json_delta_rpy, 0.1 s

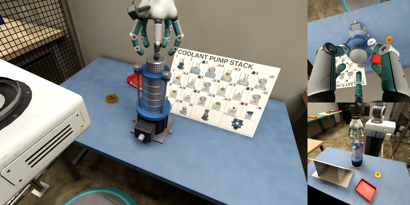R 460 -87 366, 1 0 -100, 86 51 0, 76, tips 0 -46 146, 43 -14 147, 27 37 147, -27 37 147, -43 -14 147. Base. Camera 34 -304 584, 66 33 -68, 48 -88 3

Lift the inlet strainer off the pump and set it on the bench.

{"arm": {"position": {"x": 0.9, "y": -0.5, "z": -7.9}}}
